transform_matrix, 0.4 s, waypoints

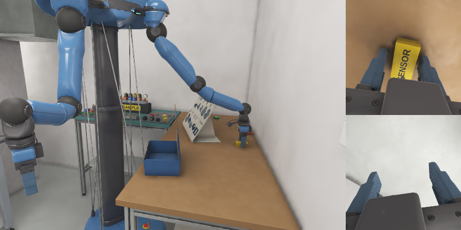R 407 -447 143, -4 3 -100, 100 0 -4, 80. L 407 651 22, -1 10 -99, 69 -72 -8, 52. Base. Camera 1100 -455 507, -76 60 -25, 61 79 3
right matrix: 0.000 0.999 -0.043 0.407 1.000 0.002 0.031 -0.447 0.031 -0.043 -0.999 0.143; gripper: 0.080
left matrix: 0.720 0.694 -0.014 0.407 0.691 -0.715 0.105 0.651 0.063 -0.085 -0.994 0.022; gripper: 0.052
base: 0.000 0.000 0.000

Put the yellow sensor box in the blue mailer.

right matrix: 0.000 0.999 -0.042 0.408 1.000 0.001 0.031 -0.447 0.031 -0.042 -0.999 0.143
left matrix: 0.720 0.694 -0.013 0.408 0.691 -0.715 0.105 0.651 0.063 -0.085 -0.994 0.022; gripper: 0.042
